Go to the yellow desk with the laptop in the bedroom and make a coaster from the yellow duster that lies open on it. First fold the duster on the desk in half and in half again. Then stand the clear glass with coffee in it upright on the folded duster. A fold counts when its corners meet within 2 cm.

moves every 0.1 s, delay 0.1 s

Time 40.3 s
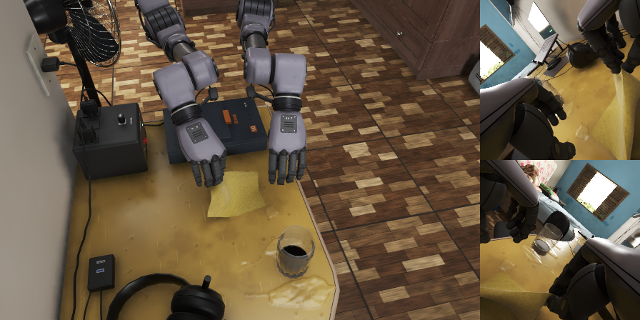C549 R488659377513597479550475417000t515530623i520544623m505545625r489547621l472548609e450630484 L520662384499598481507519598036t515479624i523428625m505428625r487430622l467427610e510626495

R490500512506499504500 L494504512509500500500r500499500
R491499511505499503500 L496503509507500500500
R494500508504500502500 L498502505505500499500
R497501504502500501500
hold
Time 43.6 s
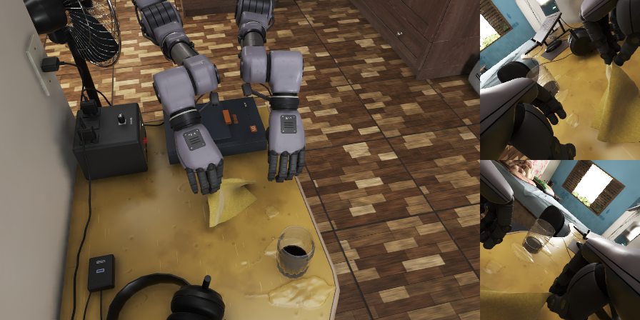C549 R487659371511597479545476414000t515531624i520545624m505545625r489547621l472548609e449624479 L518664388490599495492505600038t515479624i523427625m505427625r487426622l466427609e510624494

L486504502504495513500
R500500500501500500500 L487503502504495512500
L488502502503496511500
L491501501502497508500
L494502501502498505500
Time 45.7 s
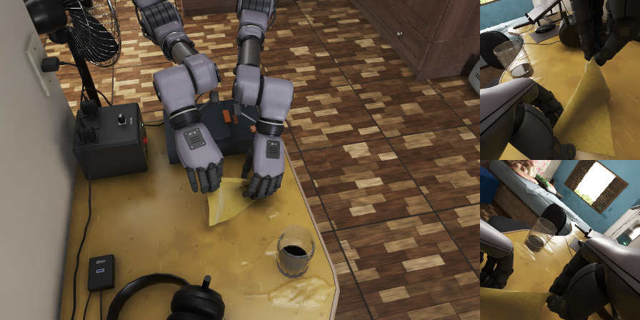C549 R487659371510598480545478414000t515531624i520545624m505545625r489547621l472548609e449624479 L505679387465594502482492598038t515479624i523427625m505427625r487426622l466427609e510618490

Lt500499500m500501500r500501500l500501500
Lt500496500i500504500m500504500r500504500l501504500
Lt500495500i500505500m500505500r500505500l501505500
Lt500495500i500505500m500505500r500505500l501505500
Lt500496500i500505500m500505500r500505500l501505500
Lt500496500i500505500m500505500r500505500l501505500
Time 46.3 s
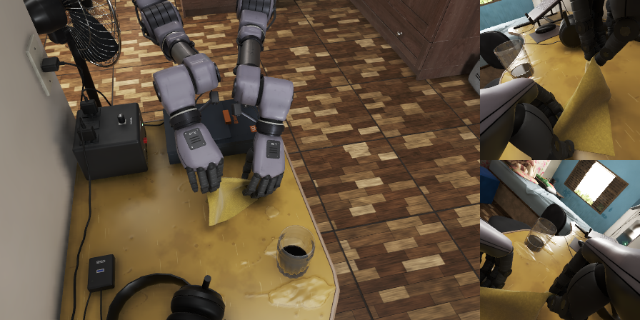C549 R487659371510598480545478414000t515531624i520545624m505545625r489547621l472548609e449624479 L505679388465594502482492598027t515474624i522432625m505432625r487432622l468432609e510618490

Lt500496500i500505500m500505500r500505500l501505500
Lt500496500i500505500m500505500r500505500l501505500
Lt500496500i500505500m500505500r500505500l501505500
Lt500496500i500505500m500506500r500505500l501505500
Lt500496500i500505500m500506500r500505500l501505500
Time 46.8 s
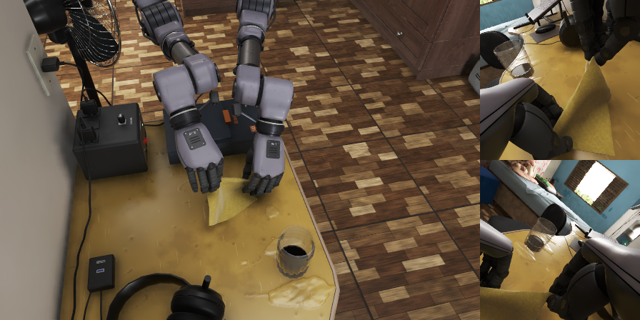C549 R487659371510598480545478414000t515531624i520545624m505545625r489547621l472548609e449624479 L505679388465594502482492598014t515469624i522440625m505440626r488440622l469440609e510618490

Lt500495500i500505500m500506500r500505500l501505500
Lt500495500i499505500m500506500r500505500l501505500
Lt500495500i499506500m500506500r500506500l501505500
Lt500495500i499506500m500506500r500506500l501505500
Lt500494500i499507499m500505500r501506500l501505500
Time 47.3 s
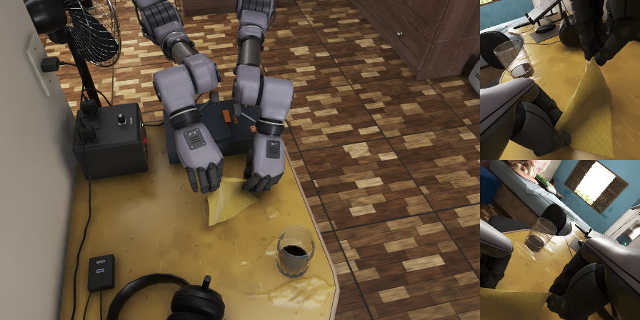C549 R487659371510598480545478414000t515531624i520545624m505545625r489547621l472548609e449624479 L505679388465594502482492598000t515463625i521447626m505449626r489448622l471447609e510618490

Lt500492499m500504499
Lt500493498
Lt501488496i499507498m500505497
Lt501486495i499508497m500506497
hold
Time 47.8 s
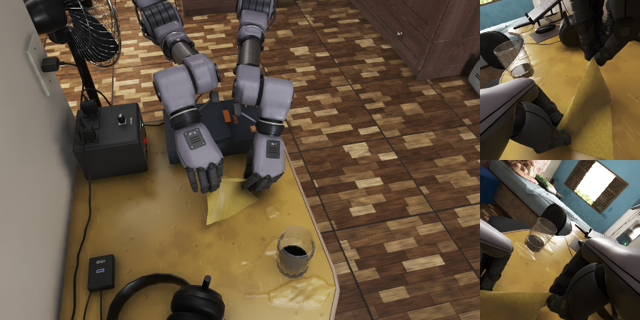C549 R487659371510598480545478414000t515531624i520545624m505545625r489547621l472548609e449624479 L505679388465594502482492598000t515463626i521449626m505450627r489453622l472452609e510618490

hold
hold
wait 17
R501500499499499499500 L503495499497502497500
R503500498498499499500 L506489497495503495500
R504500499497500499500 L508487497494503494500
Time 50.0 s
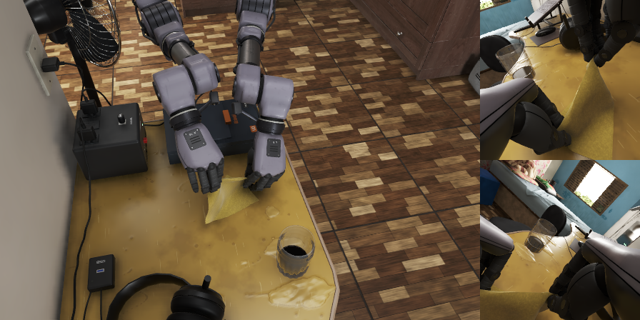C549 R487659371511597479546477414000t515531624i520545624m505545625r489547621l472548609e449624479 L506677387468595500484495599000t514464626i521451625m505451627r489453622l472452609e510619491

R505500498497499498500 L509485496493503493500
R504501499497499498500 L510486496493503492500
R503500498497499499500 L510486494493504492500
R504501498497499499500 L511486492491504492500
R505500498497500498500 L512486490490504492500
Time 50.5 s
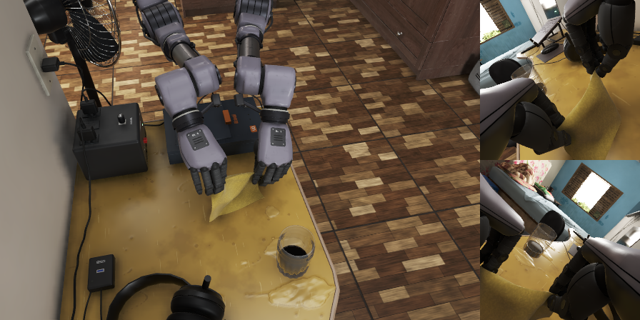C549 R489659370514596474546471416000t515531624i520545624m505545625r489547621l472548609e450625479 L511670384481598489490509599000t514464626i521451625m505451627r489453622l472452609e509624494

R505501499498500498500 L512488490489504492500
R504501499498499499500 L513489489489504493500
R504500499497499499500 L513489489489505493500
R504500498497499498500 L512489489489505493500
R504501498498499498500 L510491491491503494500
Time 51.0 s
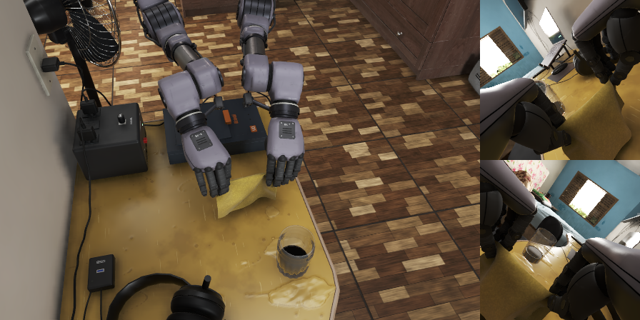C549 R492659369517594470546465418000t515531624i520545624m505545625r489547621l472548609e450626480 L519662377493595470502530595000t514464626i521451625m505451627r489453622l472452609e511625494

R503501499498499499500 L507494494494502495500
R502500499498500499500 L504496497
L502499499
L500500500499500500500
hold
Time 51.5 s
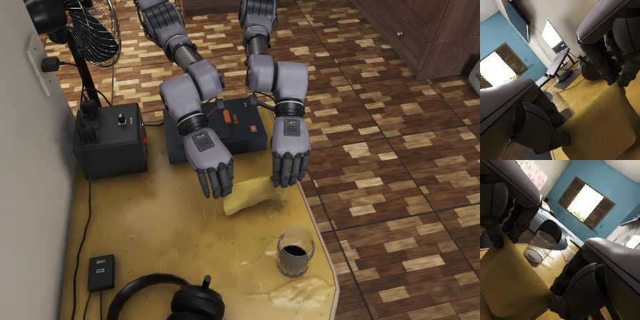C549 R493660368519593467546462420000t515531624i520545624m505545625r489547621l472548609e450626480 L522660375498593463506537593000t514464626i521451625m505451627r489453622l472452609e512625494

hold
hold
hold
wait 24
R501501499501500501500 L501504497501500500500
R500503500 L501508496
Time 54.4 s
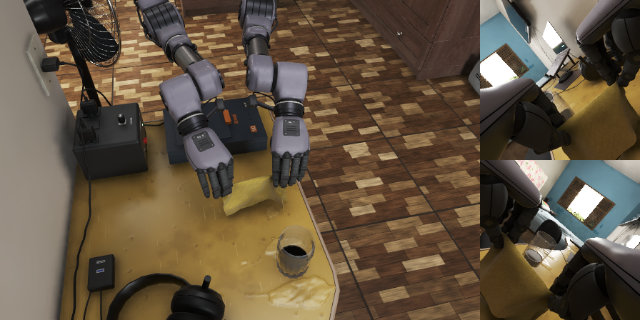C549 R493660368519593468546463420000t515531624i520545624m505545625r489547621l472548609e450626480 L521660375498593462506538592000t514464626i521451625m505451627r489453622l472452609e512626495

R499506504502499501500 L500509501502500500500
R498510511503499502500 L497510509503500500500
R497511515505499503500 L496511514504501500500
R497510516506498503500 L496510515505502500500
R497508516506498503500 L497508514506502499500
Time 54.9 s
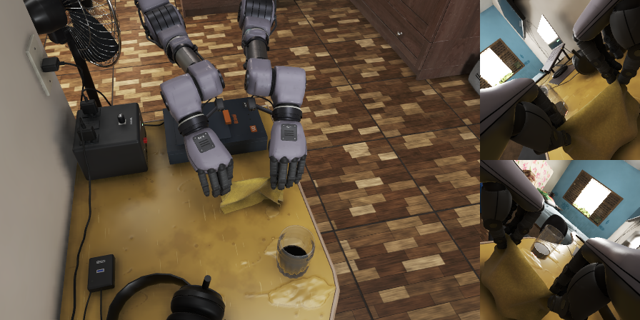C549 R492664373516595474549469418000t515531624i520545624m505545625r489547621l472548609e450628482 L520666379497595468507532594000t514464626i521451625m505451627r489453622l472452609e512627495

R497508516506498504500 L497507514507502499500
R496509516506497504500 L496508515508503499500
R496510515506497504500 L496508515508503499500
R496510514505498504500 L496508514507502499500
R497511513505498503500 L497509513506502499500
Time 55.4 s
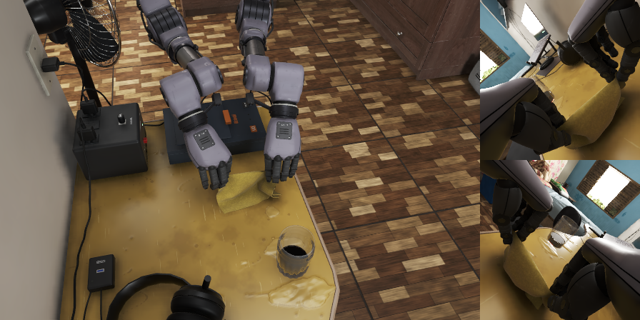C549 R490669382510598485554482418000t515531624i520545624m505545625r489547621l472548609e451632486 L518670387498598481512519597000t514464626i521451625m505451627r489453622l472452609e510631498

R498512513505498503500 L497510513506503500500
R498512512504498503500 L497511511506503500500
R498512511504498503500 L498511510505502499500
R498512511504498503500 L497511511505502499500
R498512511504498503500 L497510511505502499500
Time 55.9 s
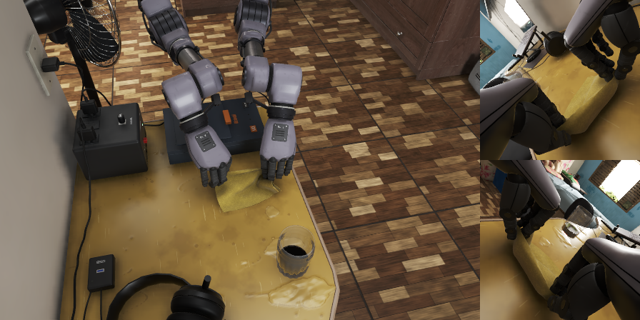C549 R488676389505600493558491419000t515531624i520545624m505545625r489547621l472548609e451635489 L517676394499600491516509598000t514464626i521451625m505451627r489453622l472452609e509633500

R498512510504498502500 L498510510505502499500
R499507506 L499506505
R499502502501499501500
L500500500501500500500
R500499499500500500500
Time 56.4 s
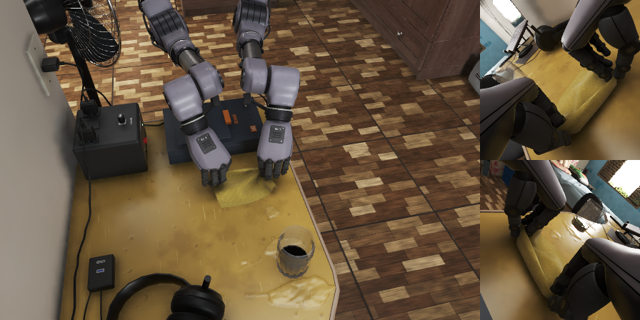C549 R488680393502600497560497420000t515531624i520545624m505545625r489547621l472548609e451636490 L516680397499600496519504598000t514464626i521451625m505451627r489453622l472452609e508634501

hold
R500500500 L500500500
Ri500499500m500500499r500501501l500501500 Lt502486496m500504497l500499500
Rt500499500i501510503m500510502r499510502l498508501 Lt501494498i500497501m500497499r499493501l498493501
Rt500489501i502522503m500523502r498520502l495524502 Lt501506499i501488501m500487500r498480502l497484501
Rt500483501i503529502m500533503r498527500l494526501 Lt501513499i502480501m500483500r498481500l496483500
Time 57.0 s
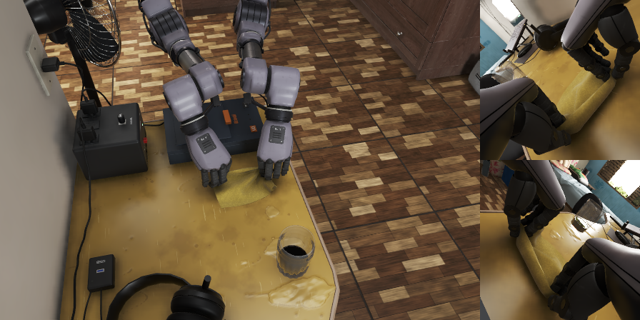C549 R488679393502600497560497420004t515531623i521550625m505551625r489552623l471552610e451636490 L516679397499600497519503598000t514463625i521449626m505448626r489449622l471448610e508634501

Rt500485501i502522500m500524500r498519499l496518499 Lt500515499m500487499r499488499
Ri501515498m500513498r499509499 Lt500509500i501489499m500490499r499493498
Rt500497500i501507499r499507499l499506499 Ll499495500
Rm500501499
hold
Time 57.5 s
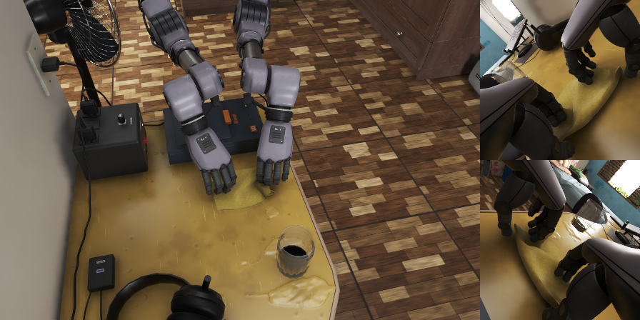C549 R488679393502600497560497420049t515515625i523579625m505579625r487577622l466577610e451636490 L516679397499600497519503598031t515477624i523430625m505430625r487430621l467431610e508634501

hold
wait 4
R500497499 L500497500
R499488497500498500500 L501488502499502500500
R499479496500496500500 L505479502500503500500
R502475495500495500500 L513473502501503500500
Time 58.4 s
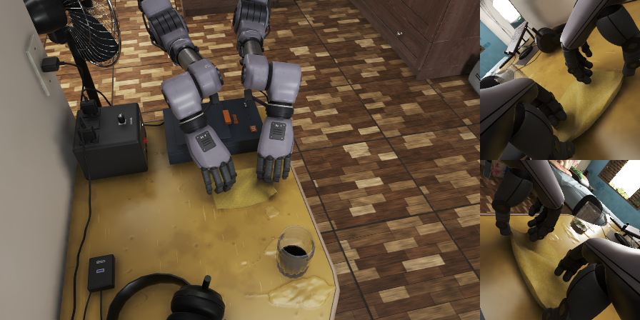C549 R487676392502600497562497421050t515514625i523579626m505579625r486580621l465579610e451635489 L516676398499600496520504598032t515477625i523430625m505430625r487430621l467430610e508634501

R508475495500493500500 L523468502502502500500
R513477496501491501500 L531467504
R515479497501491501500 L536468509502500499500
R513482497501492500500 L536474518502497499500
R510485498501493500500 L535477526501495500500
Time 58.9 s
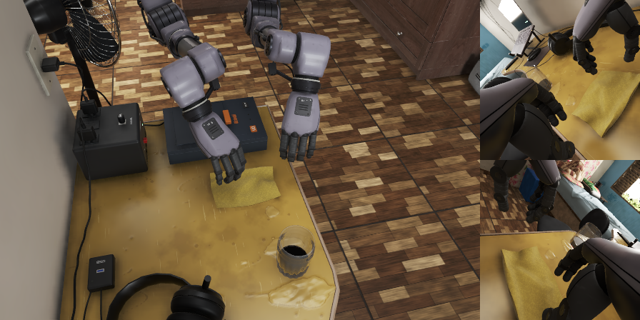C549 R493664390502600498572498431050t515514625i523579626m505579625r486580621l465579610e452628483 L531659401500600499522501598032t515477625i523430625m505430625r487430621l467430610e515632499

R505492499 L533482531501493501500
R502498500 L534483532501492500500
L531485530501493500500
L526487526501494500500
L520490520501495500500
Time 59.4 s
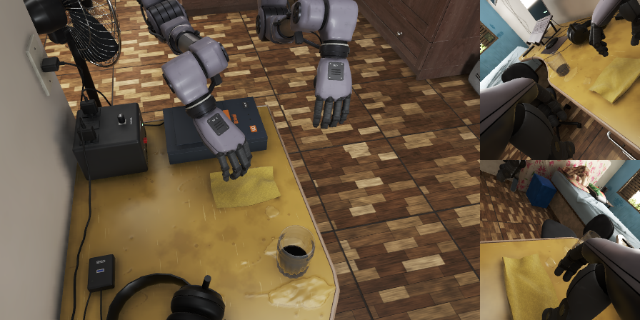C549 R495661390501600499576498434050t515514625i523579626m505579625r486580621l465579610e453624481 L549649417500600499510501600032t515477625i523430625m505430625r487430621l467430610e525640505

L514494514501497500500
L507497506
L502499502
hold
hold
R499500500
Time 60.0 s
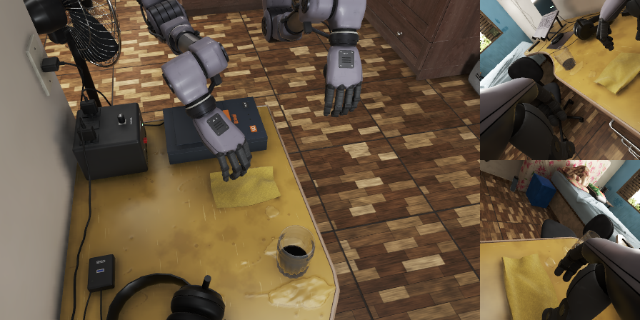C549 R495661390501600499575498434050t515514625i523579626m505579625r486580621l465579610e453624481 L554647422500600500506500600032t515477625i523430625m505430625r487430621l467430610e530642508

R497500500 B501501501
R493500500 B502503503
R489500500500501500500 B502504506
R485500501500502500500 B503505508
R481500501500502500500 B504507509
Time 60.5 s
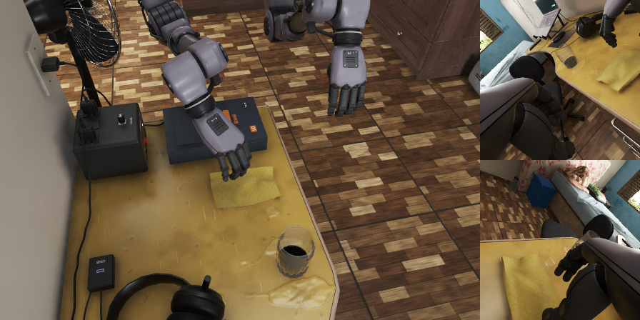C549 R495661390501600499576498435050t515514625i523579626m505579625r486580621l465579610e454625480 L557647423500600500505500600032t515477625i523430625m505430625r487430621l467430610e531642508

R477500501500502500500 B505509511
R475500501500503500500 B506510513
R473501501500503500500 B506510514
R468500501500503500500 B507512515
R466500502501503500500 B507513516
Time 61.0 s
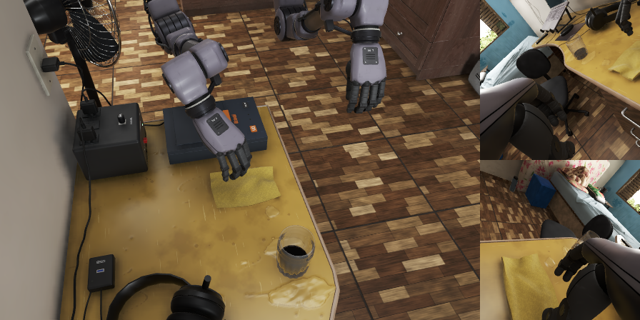C549 R494661390502600498575498434050t515514625i523579626m505579625r486580621l465579610e456632480 L569647426500600500500500600032t515477625i523430625m505430625r487430621l467430610e539642509

R466500502501503500500 B508513517
R466500501500504500500 B508513518
R463500501500504500500 B508513518
R463501502500503501500 B508514518
R463501502500503500500 B508514518
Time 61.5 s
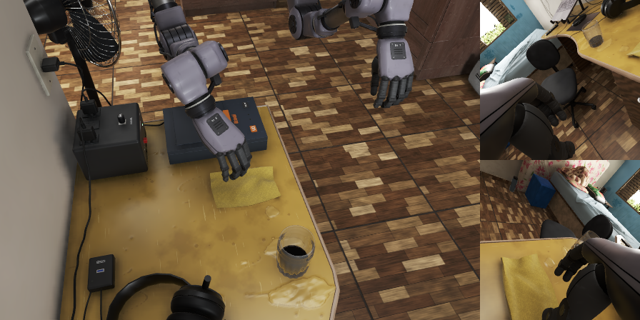C549 R495661389502600498575498434050t515514625i523579626m505579625r486580621l465579610e459640478 L586647431500600500493500600032t515477625i523430625m505430625r487430621l467430610e550642512

R465500502501504500500 B508514518
R465500502501504500500 B508513518
R467500501500503500500 B507512516
R469500501500503500500 B507511515
R471500502500503500500 B506511514
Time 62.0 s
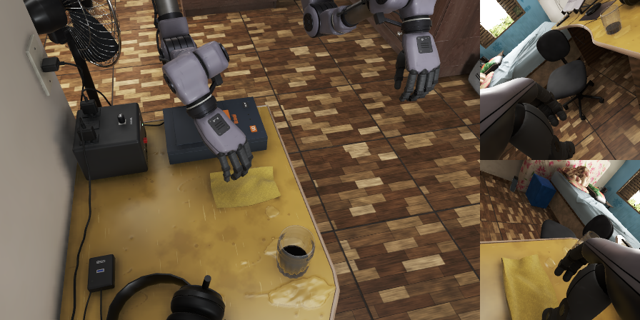C549 R495661389502600498576498434050t515514625i523579626m505579625r486580621l465579610e458646476 L603647437500600500487500599032t515477625i523430625m505430625r487430621l467430610e562642516

R475500501 B506510513
R479500501501502500500 B504509511
R481500499 B502507510
R485500499500501500500 B501506508
R489501500500501500500 B501505505
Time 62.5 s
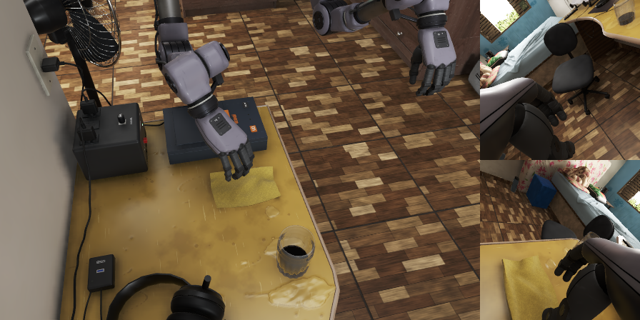C549 R496661390502600499576498435050t515514625i523579626m505579625r486580621l465579610e456648474 L613647442500600500482500598032t515477625i523430625m505430625r487430621l467430610e570642519

R493500499500501500500 B501503503
hold
hold
R499500500
hold
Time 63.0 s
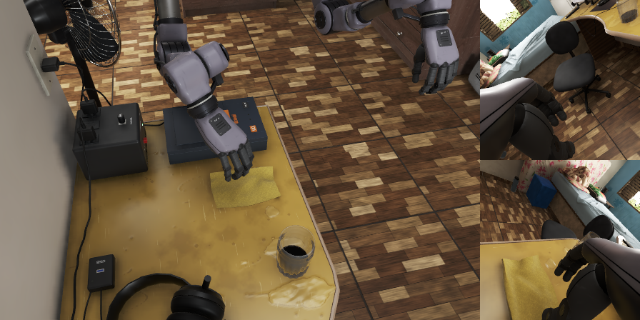C549 R496661390501600499576498435050t515514625i523579626m505579625r486580621l465579610e455648473 L615647443500600500482500598032t515477625i523430625m505430625r487430621l467430610e571642520

hold
hold
hold
R501502500500496500500
R503505500500491500500
R503507499500487500500
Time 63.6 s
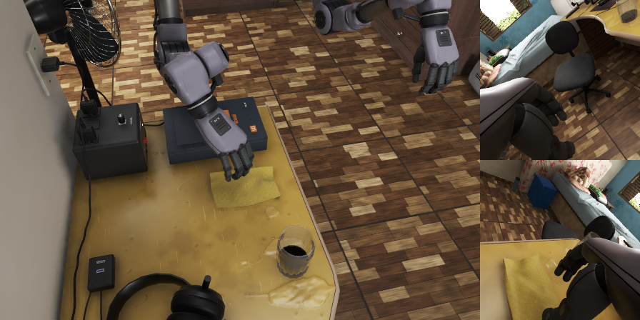C549 R496661390502600499577498437050t515514625i523579626m505579625r486580621l465579610e455648473 L615647443500600500482500598032t515477625i523430625m505430625r487430621l467430610e571642520

R504509499500485500500
R505509499500483500500
R505510500500482500500
R505509499500482500500
R505510499500483500500
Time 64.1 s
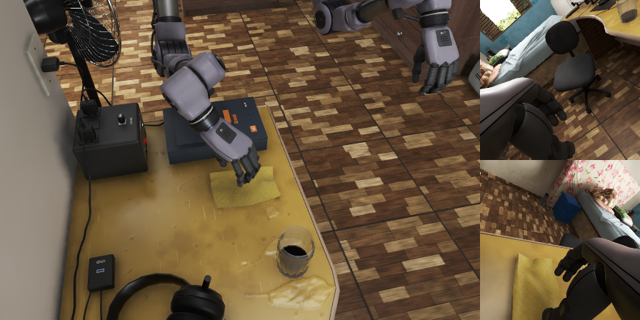C549 R498666390501600500592498462050t515514625i523579626m505579625r486580621l465579610e454645469 L615647443500600500482500598032t515477625i523430625m505430625r487430621l467430610e571642520

R505509499500483500500
R505510500500482500500
R505510499500482500500
R505509499500482500500
R505509499500483500500
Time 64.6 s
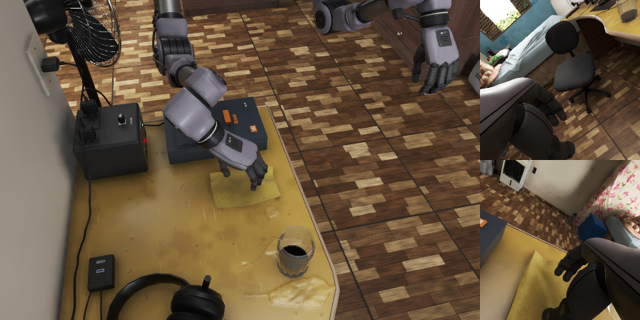C549 R501671389501600500600499495050t515514625i523579626m505579625r486580621l465579610e457640463 L615647443500600500482500598032t515477625i523430625m505430625r487430621l467430610e571642520

R505509499500484500500
R504510500500487500500
R503510500500491500500
R502511500
R500511500500499500500
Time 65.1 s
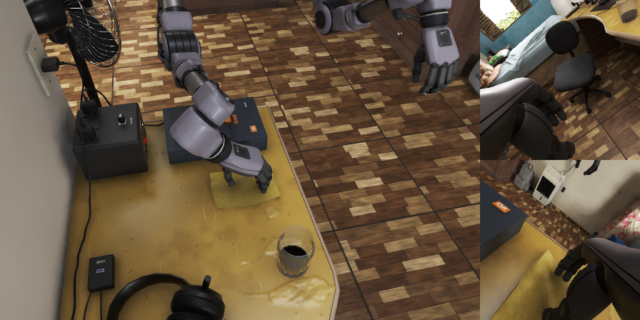C549 R503677389502600501598498521050t515514625i523579626m505579625r486580621l465579610e463632458 L615647443500600500482500598032t515477625i523430625m505430625r487430621l467430610e571642520

R499510500
R500510500
R500506500
hold
R500503501t499500500
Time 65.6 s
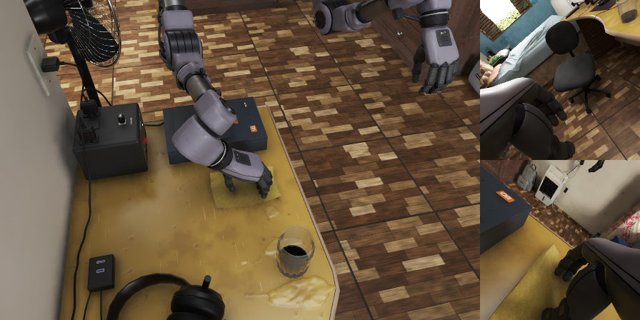C549 R503681389501600500598499522050t516514624i523579626m505579625r486580621l465579610e463632458 L615647443500600500482500598032t515477625i523430625m505430625r487430621l467430610e571642520

hold
Rt499503500i500498500m500499500r500498500
R500504501t499505500i500495500m500495500r500495500l501497500
hold
Rt499505500i499494500m500495500r500495500
Ri499494500m500495500r500495500l501497500
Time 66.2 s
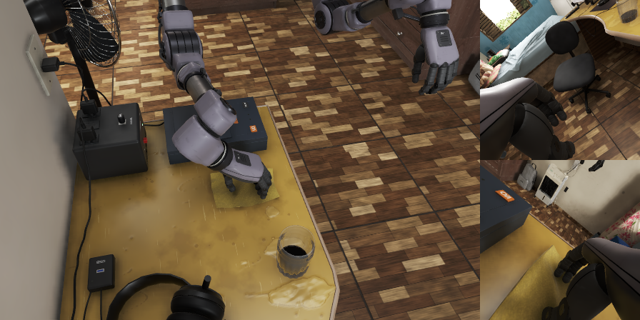C549 R503681388501600500598499522045t516516624i523576626m505576625r487576622l466577610e464632458 L615647443500600500482500598032t515477625i523430625m505430625r487430621l467430610e571642520

Rt499505500i499494500m500495500r500495500
Ri499494500m500495500r500495500l501497500
Rt500505500i499494500m500495500r500495500l501497500
Rt500505500i499493500m500495500r500495500l501497500
Rt500506499i499493499m500495500r500495500l501496500
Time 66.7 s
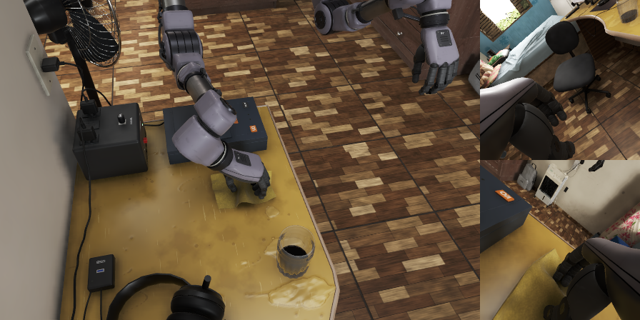C549 R503681388501600500598499522034t515519625i522568626m505568625r487568622l467573610e464632458 L615647443500600500482500598032t515477625i523430625m505430625r487430621l467430610e571642520

Rt500506499i499493499m500495500r500495500l501496500
Rt500506500i499494500m500495500r500495500l501495500
Rm500495500r500495500l501494500
Rt500505500i500495500m500495500r500495500l501494500
Rt500506500i499494500m500495500r500495500l501493499
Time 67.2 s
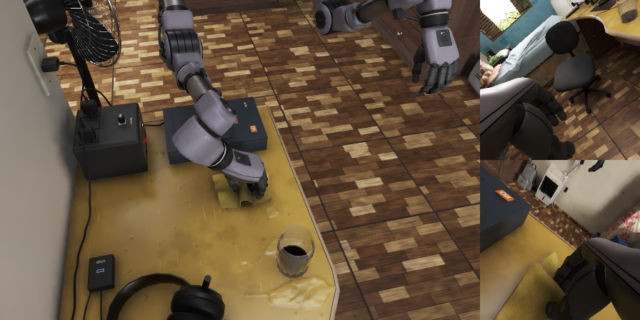C549 R504681388501600500597499522021t515524625i521559626m505561625r488561622l468566610e464632458 L615647443500600500482500598032t515477625i523430625m505430625r487430621l467430610e571642520

Rt500507500i499493500m500495500r500495500l501493499
Rt501506500i499493499m500495500r500495500l501494500
R499505502t501506500i499492498m500495500r500495500
Rt501507500m500495500r500495500l501496500
Rt500507500m500495500r500495500l501494500
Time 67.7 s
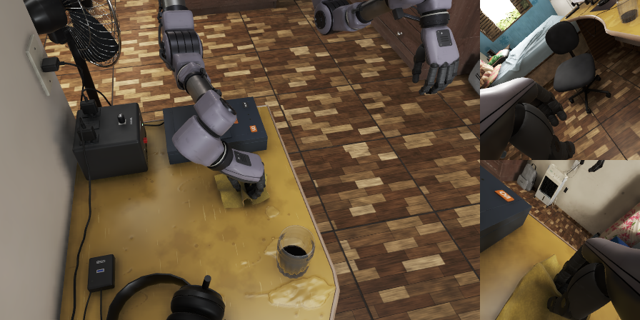C549 R504681388501600500597499522006t515530625i521550625m505553625r489553622l470557610e464632458 L615647443500600500482500598032t515477625i523430625m505430625r487430621l467430610e571642520

Rt500503500i500499500m500497500r500495500l501494500
Rt501508498i500496499m500498499l501494500
Rt501513496i499493497m500497498
hold
hold
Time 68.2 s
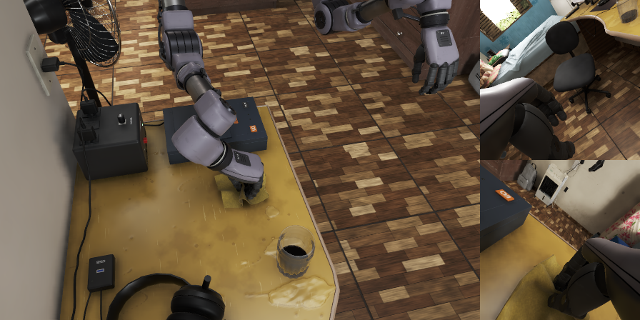C549 R503681388501600500598499522000t515533625i521549625m505549625r489547622l472549610e464632458 L615647443500600500482500598032t515477625i523430625m505430625r487430621l467430610e571642520

hold
Rt501512497
hold
hold
R500496503500500501500
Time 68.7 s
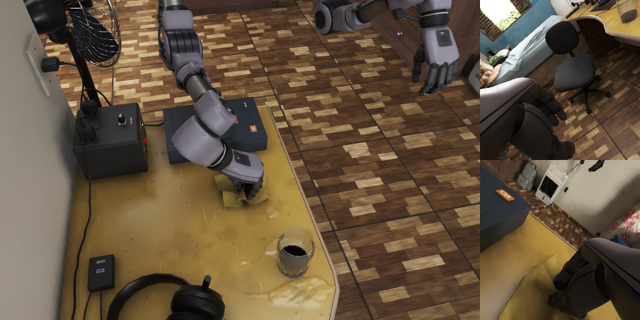C549 R503681388501600500598499522000t515534625i521549625m505549625r489547622l472548609e464632458 L615647443500600500482500598032t515477625i523430625m505430625r487430621l467430610e571642520

R500488503500500503500
R500483501500500503500
R499482499499500503500
R499488499
hold
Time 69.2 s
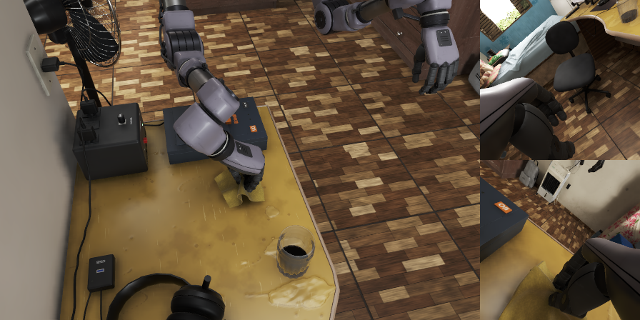C549 R503674388496600499597504522000t515535625i521549625m505549625r489547622l472548609e464632458 L615647443500600500482500598032t515477625i523430625m505430625r487430621l467430610e571642520

hold
hold
R498494499499500504500
R495488498498500509500
R493483498498500512500
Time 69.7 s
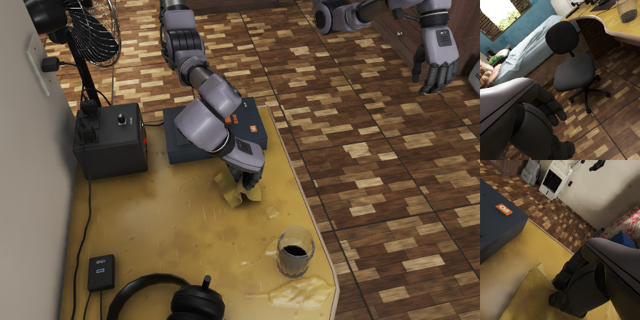C549 R502672388492600498597508522000t515535625i521549625m505549625r489547622l472548609e465632458 L615647443500600500482500598032t515477625i523430625m505430625r487430621l467430610e571642520

R492481498498500513500
R493483498498500511500
R495488499498500508500
R497494500499500505500
hold
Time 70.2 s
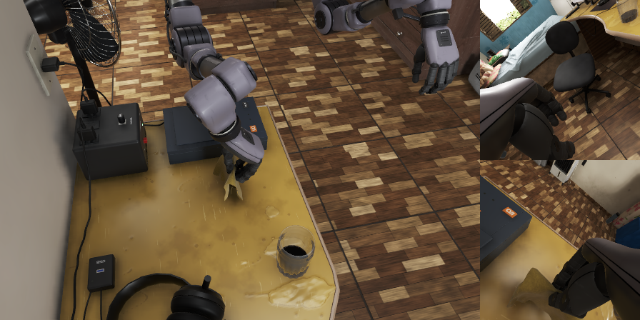C549 R498664387474596494594527521000t514535625i521549625m505549625r489546622l472548609e470629457 L615647443500600500482500598032t515477625i523430625m505430625r487430621l467430610e571642520

hold
hold
hold
hold
hold
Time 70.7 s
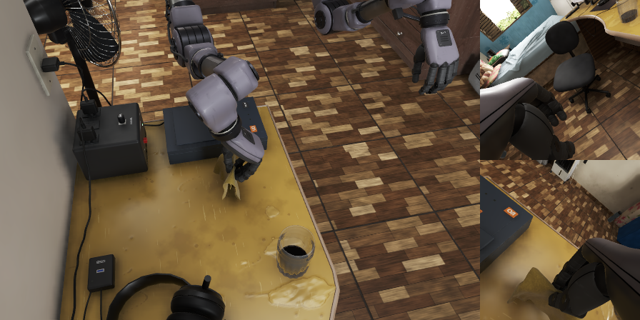C549 R498664388473596494594528521000t514535625i521549625m505549625r489546622l472548609e471628457 L615647443500600500482500598032t515477625i523430625m505430625r487430621l467430610e571642520

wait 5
R501501500
R504506501499499502500
R508511502499499503500
R511513503499500503500
R511512502499500503500
R511511502
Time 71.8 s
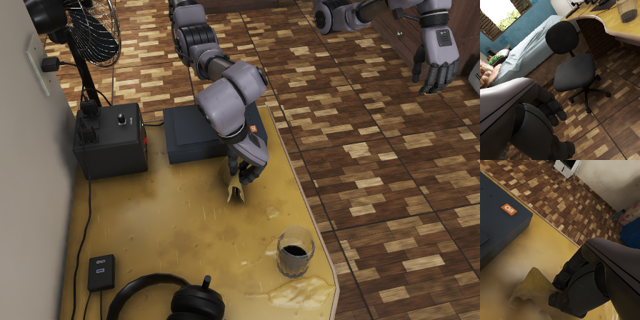C549 R500668388470595493593531522000t514535625i521549625m505549625r489546622l472548609e474629458 L615647443500600500482500598032t515477625i523430625m505430625r487430621l467430610e571642520

R512510502
R513509503500500499500
R514507504500500498500
R514507504501500497500
R514507503501500496500
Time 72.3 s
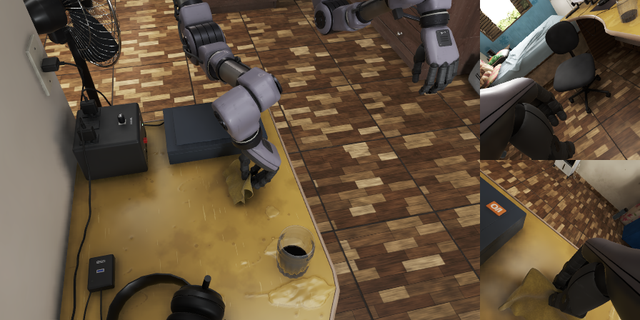C549 R507673390470595493592531522000t514535625i521549625m505549625r489546622l472548609e478628460 L615647443500600500482500598032t515477625i523430625m505430625r487430621l467430610e571642520

R513506503501500494500
R512507503501500493500
R512508503502501492500
R512507503502500491500
R510506502501500492500
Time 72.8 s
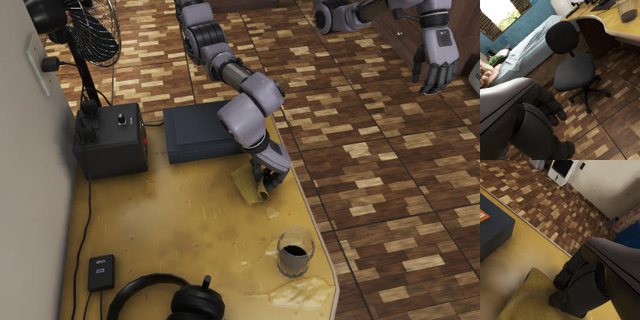C549 R515677392480598496595520522000t514535625i521549625m505549625r489546622l472548609e479629461 L615647443500600500482500598032t515477625i523430625m505430625r487430621l467430610e571642520

R508505501501500494500
R505503501501500496500
hold
hold
hold
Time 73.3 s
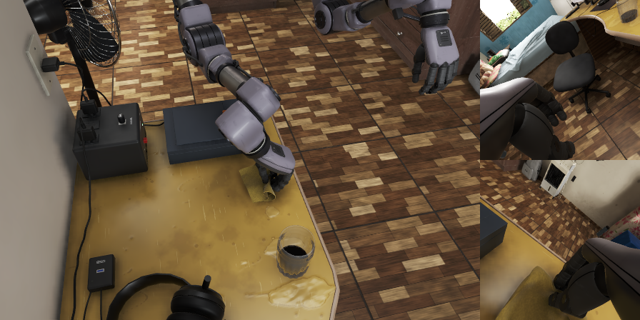C549 R519679392490599497597511522000t514535625i521549625m505549625r489546622l472548609e478630461 L615647443500600500482500598032t515477625i523430625m505430625r487430621l467430610e571642520

hold
Rt501507498i500498499m500502500r500505501l499504501
Rt501492500i501515503m500516502r498520503l496519503
Rt500478500i503531501m500531501r497532502l494531501
Rt500473500i503531500r497531500l494530499
Ri502519499m500515499r498518498
Ri501511499m500510499r499508498l498509498
